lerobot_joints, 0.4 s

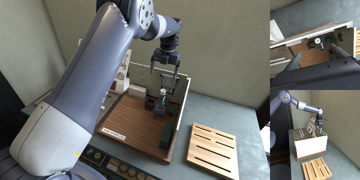R joints 9 61 43 0 76 -8, 673 -101 257, -1 0 -100, -3 -100 0, 104. Torso joints 595. Base. Camera 62 -191 660, 71 28 -65, 37 -93 1
{"j1.pos": 9.3, "j2.pos": 60.9, "j3.pos": 43.3, "j4.pos": 0.0, "j5.pos": 76.3, "j6.pos": -7.6, "grip.pos": 95, "t1.pos": 595.4, "forward.pos": 0.0, "left.pos": 0.0, "turn_left.pos": 0.0}

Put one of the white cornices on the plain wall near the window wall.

{"j1.pos": 9.3, "j2.pos": 60.9, "j3.pos": 43.3, "j4.pos": 0.0, "j5.pos": 76.2, "j6.pos": -7.6, "grip.pos": 95, "t1.pos": 595.4, "forward.pos": 1.3, "left.pos": 24.2, "turn_left.pos": 0.0}
